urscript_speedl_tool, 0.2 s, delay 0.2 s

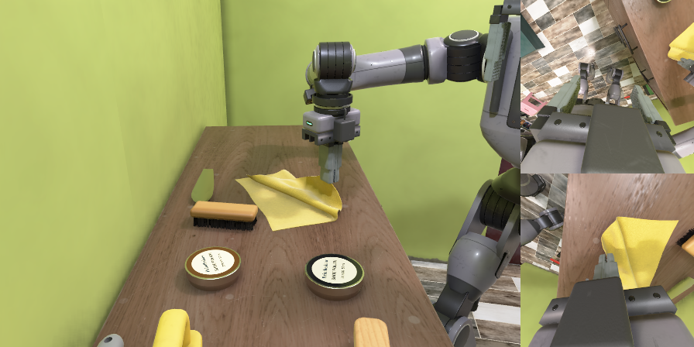R 123 311 727, 1 100 0, -87 0 -49, 2. L 349 101 541, 0 100 0, -69 0 73, 94. Camera 373, -1 39 92, 100 2 0

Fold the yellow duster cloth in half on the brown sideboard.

speedl(in_tool([-0.007, 0.156, 0.019, -0.01, -0.01, -0.95]), a=5) # right
rq_move(242) # right
speedl(in_tool([0.000, 0.000, 0.000, 0.00, 0.00, 0.00]), a=5) # left
rq_move(0) # left
